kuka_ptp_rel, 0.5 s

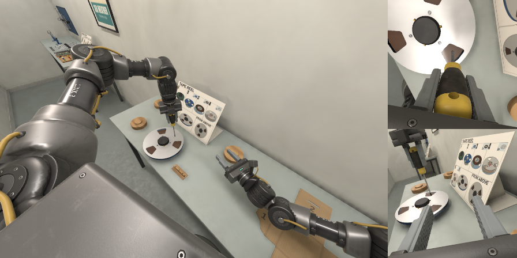R joints 55 21 -109 101 33 -16 -129, 497 97 211, 50 86 -9, 86 -50 0, 55. L joints 101 48 -116 86 -73 9 -6, 553 428 234, 0 0 -100, 72 -70 0, 33. Torso joints 875. Base. Head 30 46. Camera 120 41 752, 60 35 -72, 50 -87 0

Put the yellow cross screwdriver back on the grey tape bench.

R: PTP_REL {A1 -0.10, A2 -0.06, A3 -0.03, A4 -0.16, A5 0.05, A6 0.10, A7 -0.04}
L: PTP_REL {A1 -0.28, A2 -8.49, A3 1.16, A4 7.44, A5 1.01, A6 -1.20, A7 21.36}
L: GRIP(0.5)
SET_torso({t1 1.1})
